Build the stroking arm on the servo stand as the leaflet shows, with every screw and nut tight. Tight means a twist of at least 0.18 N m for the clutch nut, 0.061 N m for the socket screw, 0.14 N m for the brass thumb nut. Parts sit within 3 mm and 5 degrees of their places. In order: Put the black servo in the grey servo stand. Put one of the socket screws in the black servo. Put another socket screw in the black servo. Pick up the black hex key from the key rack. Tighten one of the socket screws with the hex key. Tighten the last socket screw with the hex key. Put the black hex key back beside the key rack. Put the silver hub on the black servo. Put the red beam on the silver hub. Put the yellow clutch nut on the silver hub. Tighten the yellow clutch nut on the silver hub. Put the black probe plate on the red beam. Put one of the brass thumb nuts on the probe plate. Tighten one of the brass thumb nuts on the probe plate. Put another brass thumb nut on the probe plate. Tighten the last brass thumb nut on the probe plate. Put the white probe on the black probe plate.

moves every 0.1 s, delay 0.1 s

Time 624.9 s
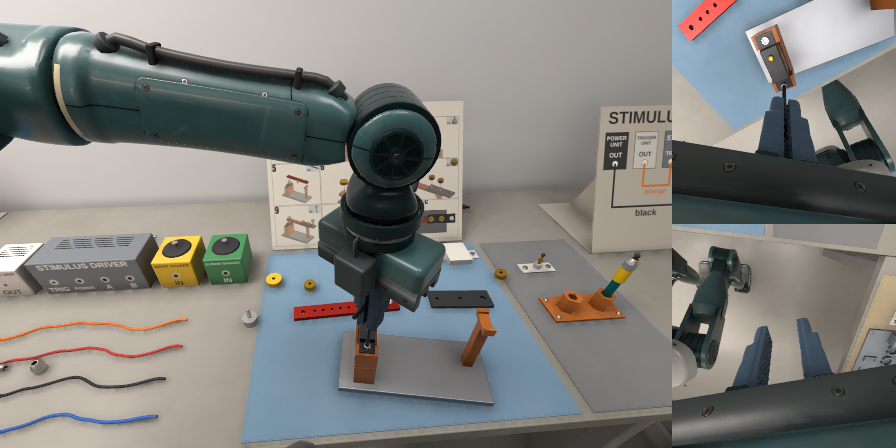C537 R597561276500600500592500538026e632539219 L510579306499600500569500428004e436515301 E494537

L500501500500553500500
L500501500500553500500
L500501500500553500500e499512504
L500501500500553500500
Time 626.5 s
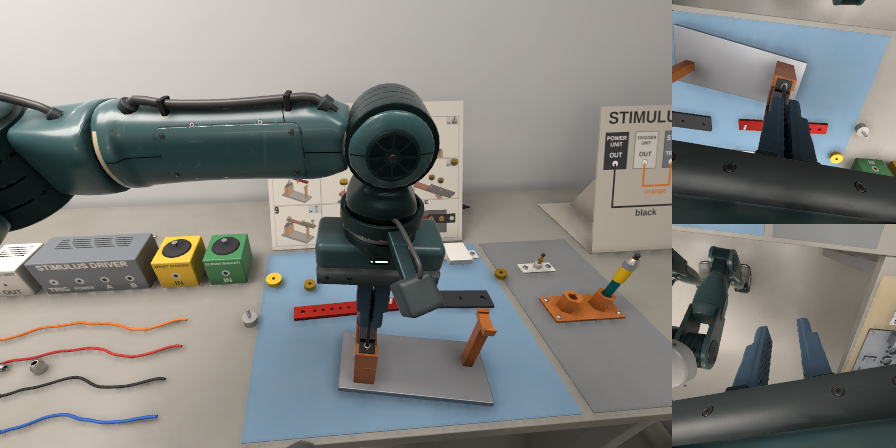C537 R597561276500600500592500538026e632539219 L510579306499600500400499506004e436530305 E494537

L500494500500475500500e500490498
L500496500501459500500e499487497
L500498500500450500500e499488497
L500499500499449500500
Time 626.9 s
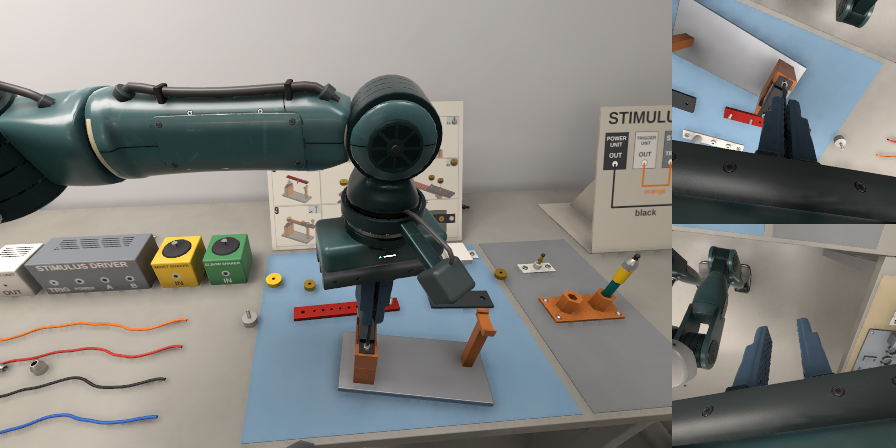C537 R597561276500600500592500538026e632539219 L510578306499600500404499473004e436527305 E494537

L499499500500448500500
L500499500500448500500e500488496
L500499500500448500500
L500499500500449500500
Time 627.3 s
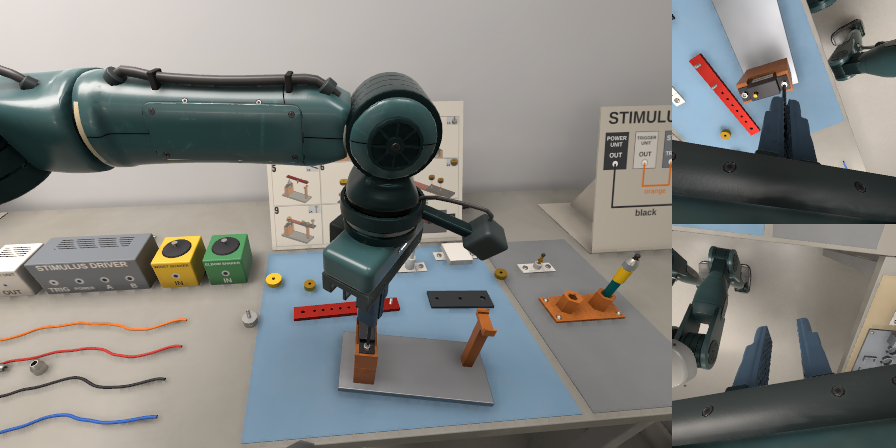C537 R597561276500600500593500538026e632539219 L510577306500600500449500414004e436522303 E494537

L500499500499449500500e501488496
L500499500499448500500
L500499500500448500500
L500500499500448500500e502487495
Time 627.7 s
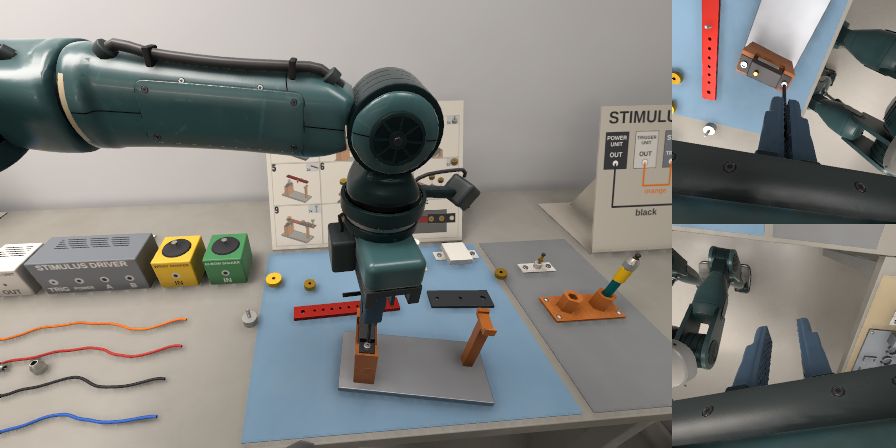C537 R597561276500600500592500538026e632539219 L510577306499600500532500405004e436516301 E494537

L500500499500449500500
L500500500500449500500e503485493
L500501500500448500500
L500500500500448500500
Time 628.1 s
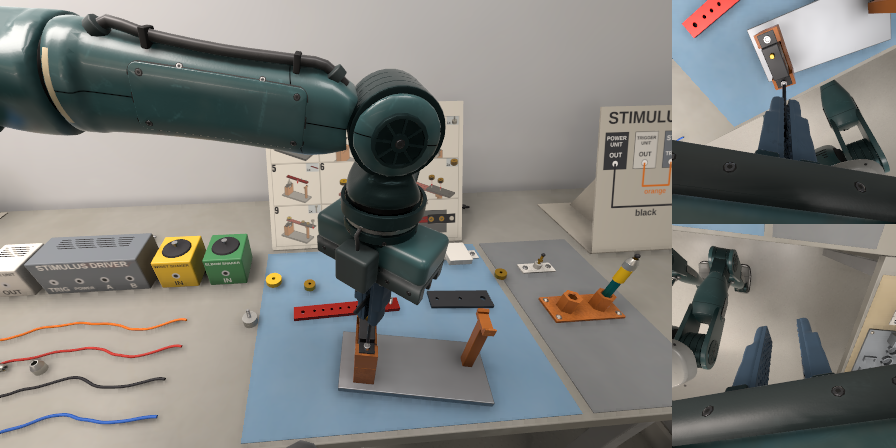C537 R597561276500600500592500538026e632539219 L510577305499600500583500444004e437511299 E494537

L500500500499448500500e504485493
L500500500500448500500
L500500500500448500500
L500501500500448500500e506485490
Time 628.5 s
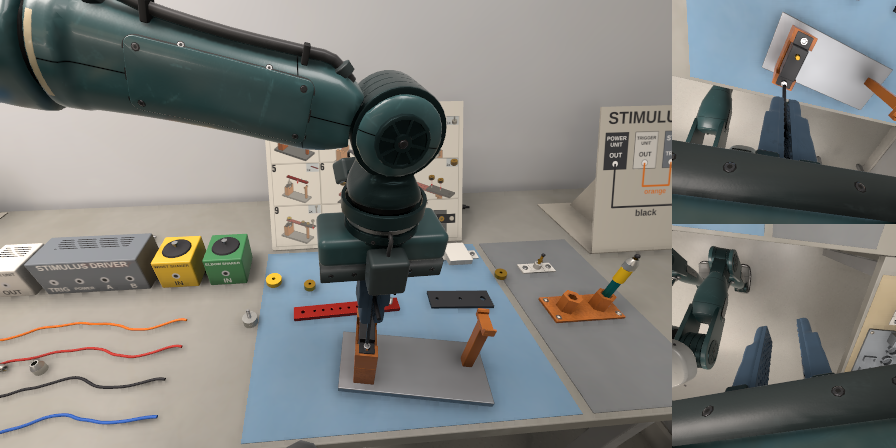C537 R597561276500600500592500538026e632539219 L510577305499600500596501527004e439504295 E494537

L500501501500448500500
L500500500500452500500
L500501500500470500500
L500502500500489500500
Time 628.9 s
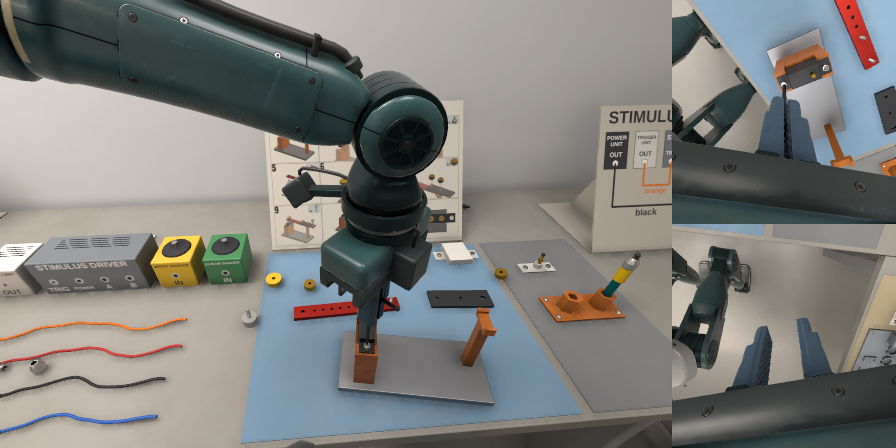C537 R597561276500600500593500538026e632539219 L510577306500600500556501583004e441498292 E494537

hold
hold
L500500500500500500500
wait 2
L500501500
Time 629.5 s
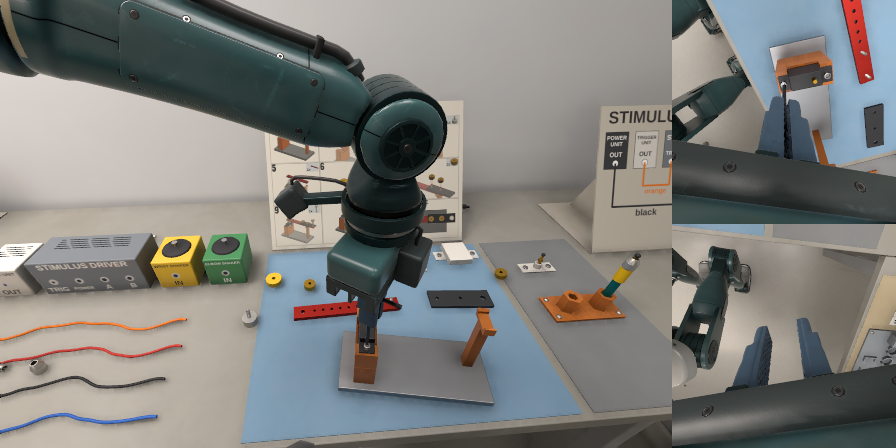C537 R597561276500600500592500538026e632539219 L510578306499600500552501585004e441498292 E494537

L500502500
L500505500
L500506500e503499499
Le502498499
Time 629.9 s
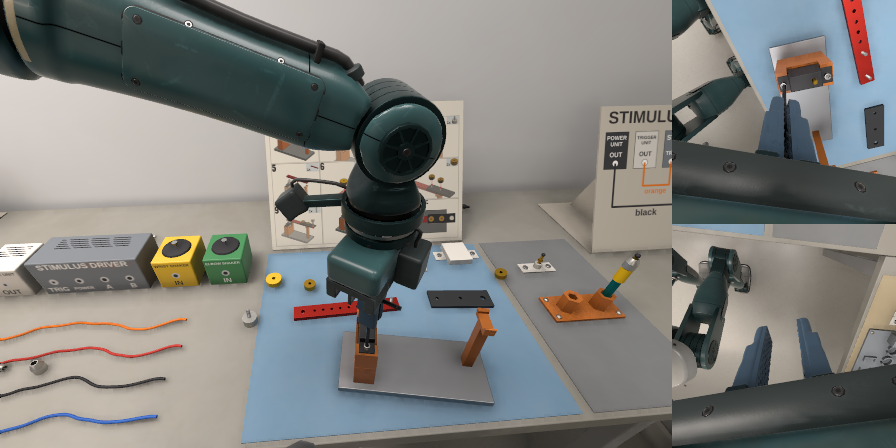C537 R597561276500600500592500538026e632539219 L510578306499600500552501585004e442499292 E494537

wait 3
L500503499
L500501499
L500499500
L500497500
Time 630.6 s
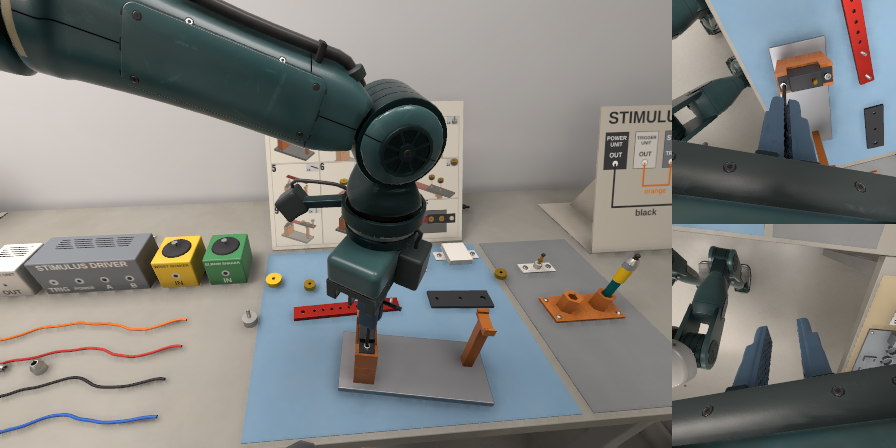C537 R597561276500600500593500538026e632539219 L510578305499600500552501585004e442498291 E494537

hold
hold
hold
L500501500
L500503500
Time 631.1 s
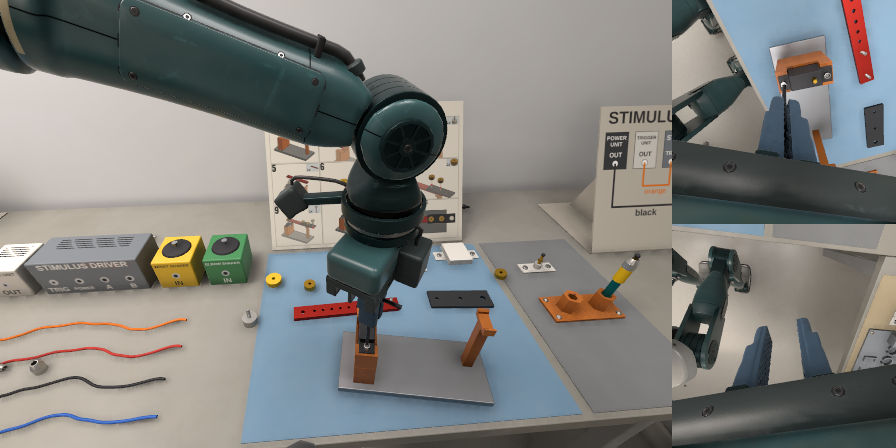C537 R597561276500600500592500538026e632539219 L510578306499600500552501585004e442498291 E494537

L500505499
L500506500
hold
hold
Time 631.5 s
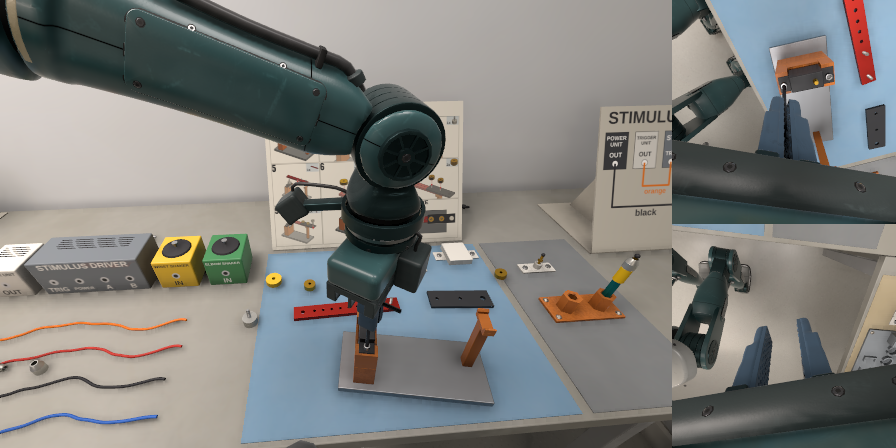C537 R597561276500600500592500538026e632539219 L510579306499600500552501585004e442498292 E494537

L500502500500521500500
L500502500500543500500
L499502500500552500500e493516510
L499502500500553500500
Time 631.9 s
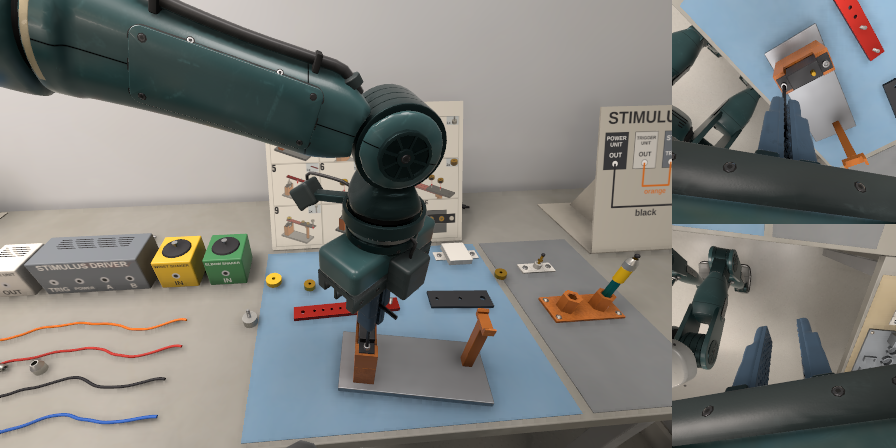C537 R597561276500600500592500538026e632539219 L510579305499600500581501559004e441501294 E494537

L500502500500553500500
L500502500499553500500e495516509
L500502501499552500500
L500502500500553500500
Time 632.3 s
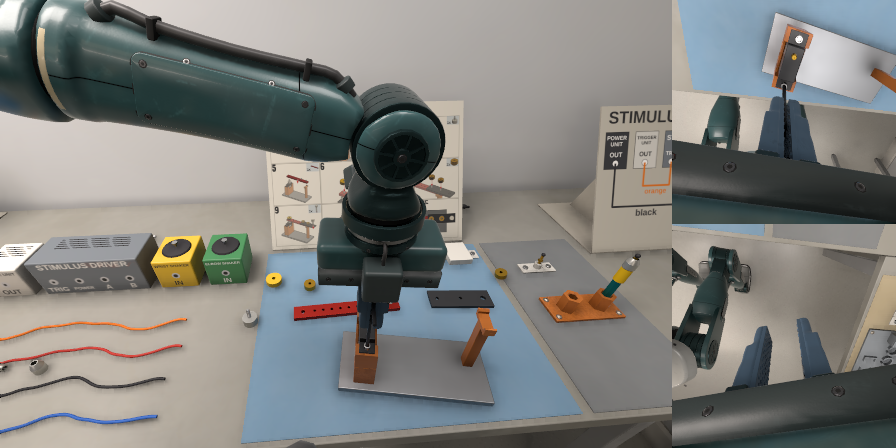C537 R597561276500600500593500538026e632539219 L510579305499600500597501477004e438509298 E494537

L500502500500553500500e496515507
L500502501499553499500
L500502501499553499500
L500502500500553500500e498513505
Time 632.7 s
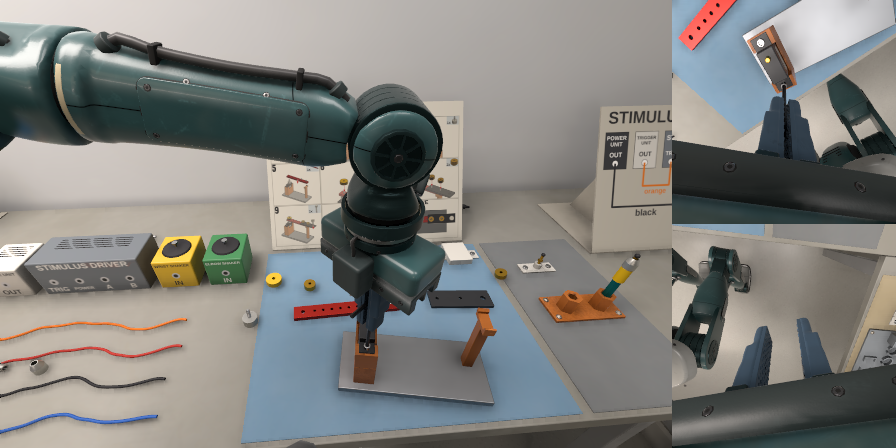C537 R597561276500600500592500538026e632539219 L510579306499600499554500416004e436516301 E494537

L500501500500553500500
L501501500500553500500
L500501500500553499500e499512504
L501501500500553499500
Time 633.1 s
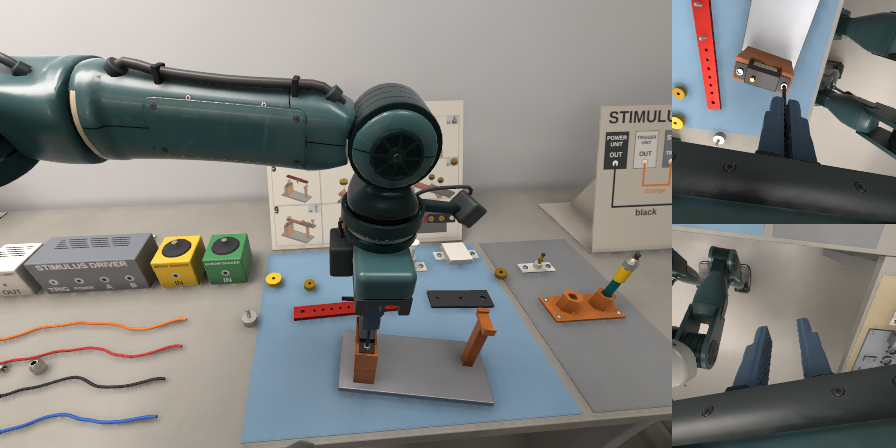C537 R597561276500600500593500538026e632539219 L510579306499600500480500402004e436521303 E494537

L501501500500553500500
L501501500500552500500e500510503
L501501500500552499500
L501501500500553499500
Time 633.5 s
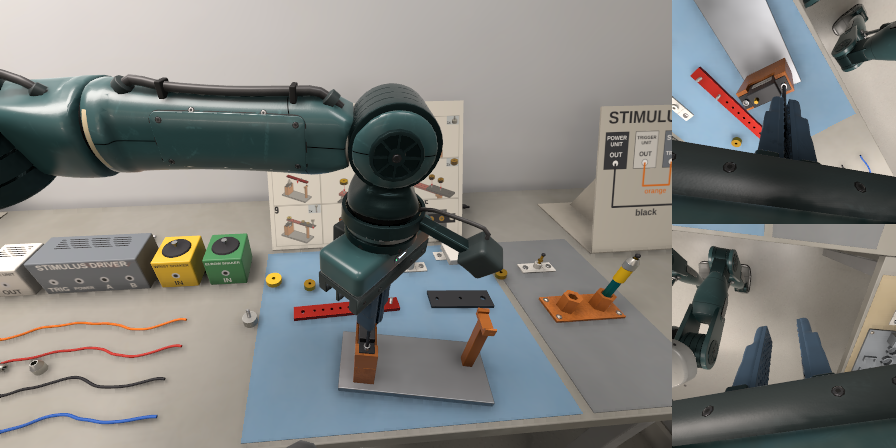C537 R597561276500600500592500538026e632539219 L510579306499600500417499444004e436525304 E494537

L501501500499553500500e500511503
L501501500499549500500
L500501500500531499500
hold
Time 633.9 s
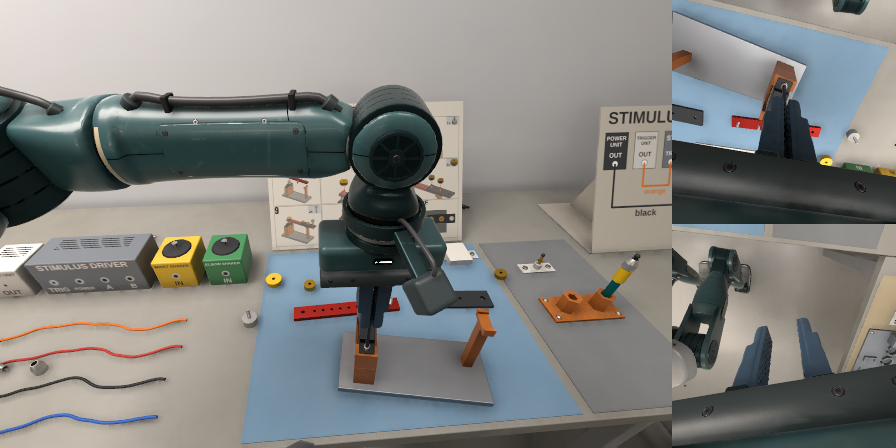C537 R597561276500600500592500538026e632539219 L510580306499600500400499502004e436528305 E494537

hold
L501501500500500500500
hold
hold
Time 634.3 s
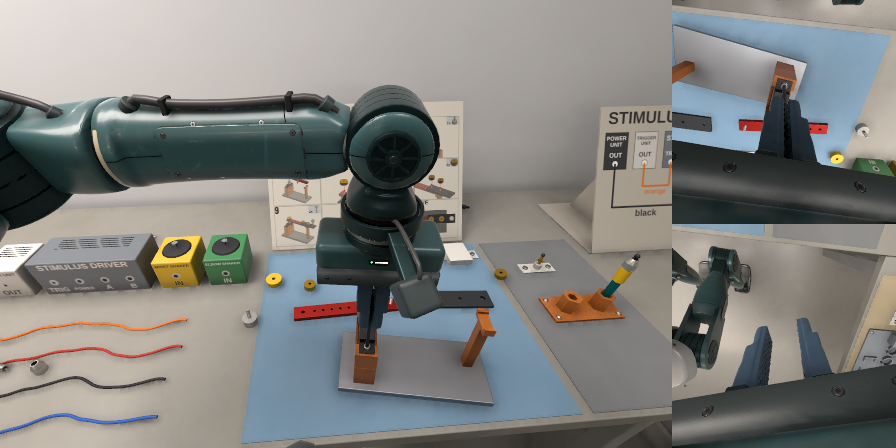C537 R597561276500600500592500538026e632539219 L510580306499600500400499507004e436529305 E494537

L500498500500497500500
L500495500500491500500
L500494500500475500500e499491498
L500496500500458500500e499488497
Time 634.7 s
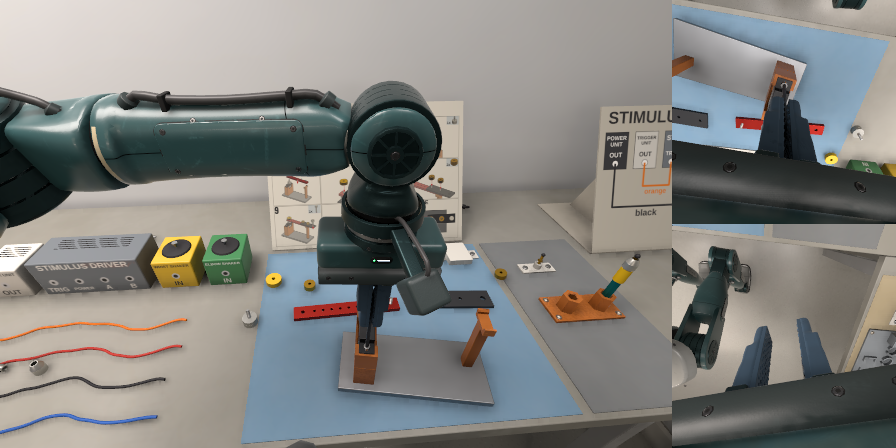C537 R597561276500600500593500538026e632539218 L510579306499600500400499497004e436529305 E494537

L500498500500450500500e499489497
L500499500500449500500
L500499500500448500500e499489497
L500499500500448500500
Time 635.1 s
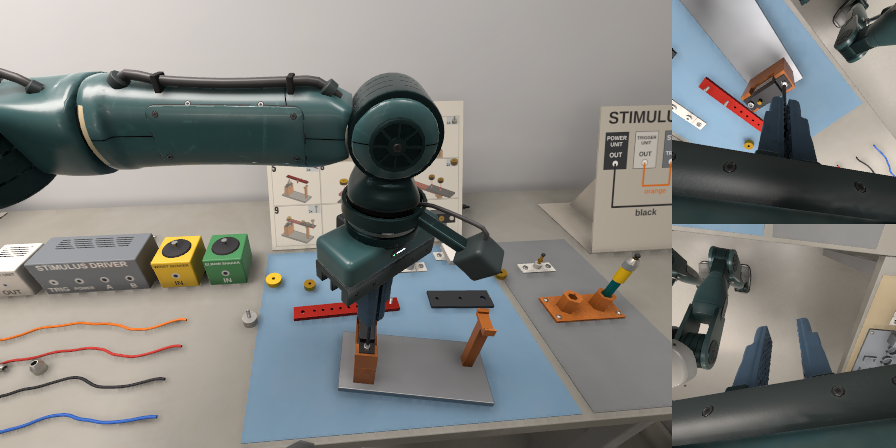C537 R597561276500600500593500538026e632539219 L510578306499600500427499432004e436524304 E494537

L500499500499448500500e500487496
L500499500499448500500
L499499500500448500500
L500499500500449500500e501487495
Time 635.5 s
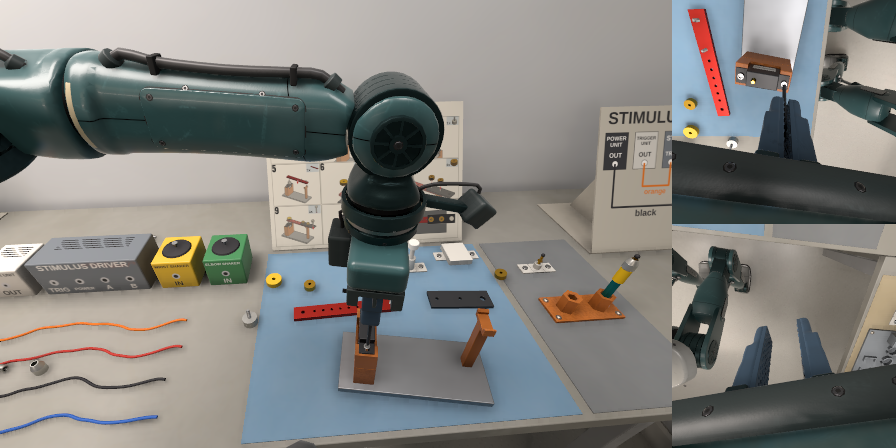C537 R597561276500600500592500538026e632539219 L510577306499600500504500400004e436518302 E494537

L500500499500449500500
L500499500500448500500
L500500499500448500500e502486494
L500500500500448500500
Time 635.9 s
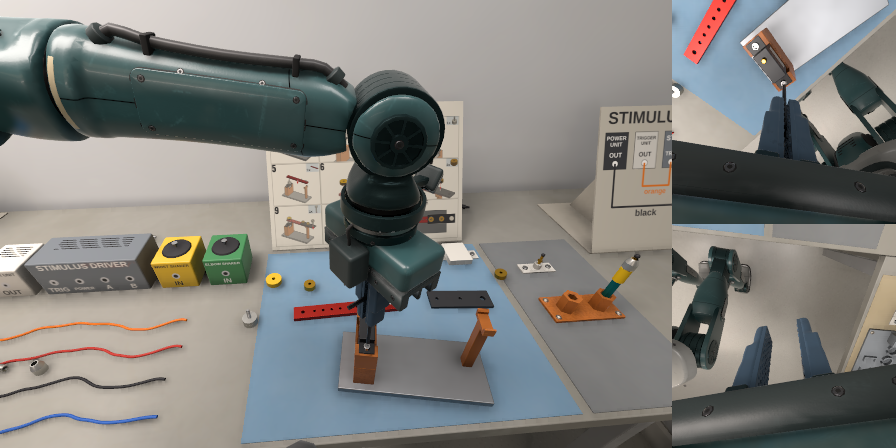C537 R597561276500600500593500538026e632539219 L510577305499600500572500430004e437512300 E494537

L500500500500449500500e504485492
L500501500500448500500
L500501500500448500500
L500500500500449500500e505484491
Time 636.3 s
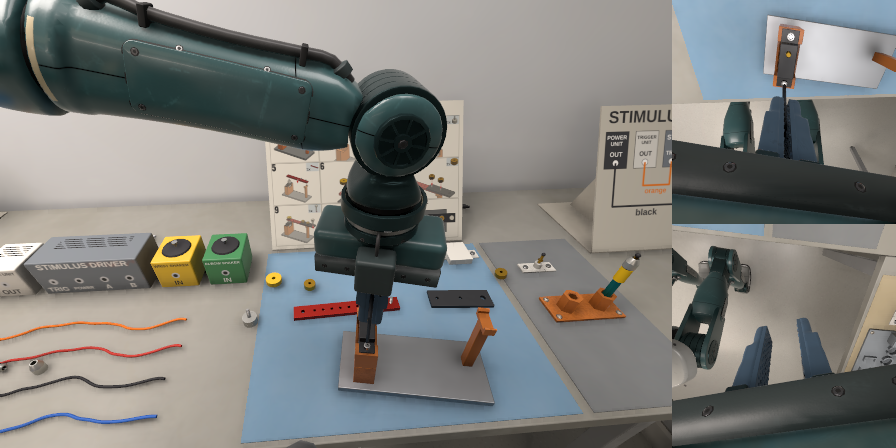C537 R597561276500600500593500538026e632539219 L510577305499600500600501499004e438506297 E494537

L500500500500448500500
L500500500500448500500
L500500500500449500500e507484489
L500500501500452500500
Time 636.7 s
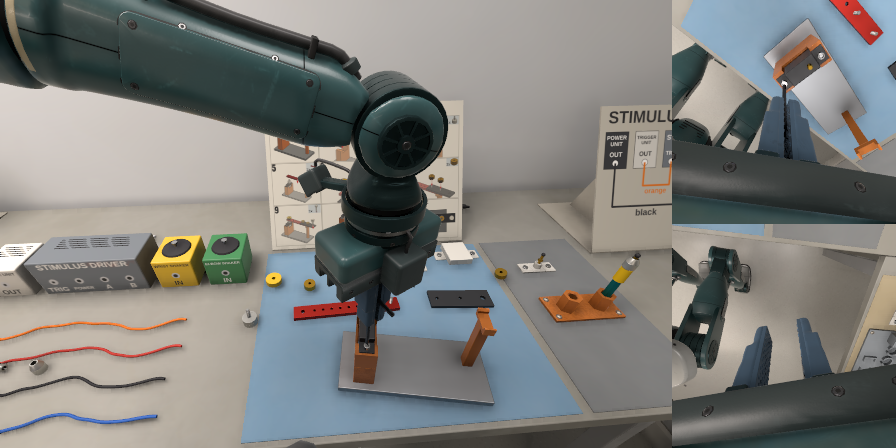C537 R597561276500600500592500538026e632539219 L510577305499600500573501568004e441499292 E494537

L500501500500469500500
L500502500
hold
L500501500500500500500
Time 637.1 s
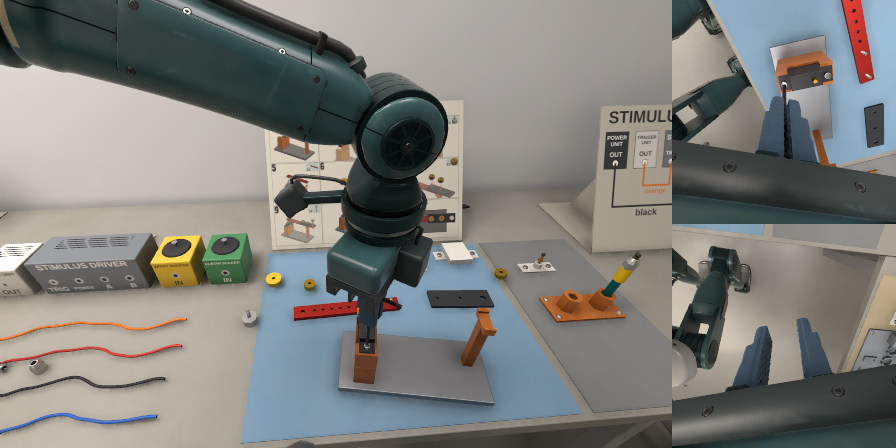C537 R597561276500600500592500538026e632539219 L510577305499600500552501585004e442497291 E494537

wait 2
L500501500
L500503500
L500505500
L500505500
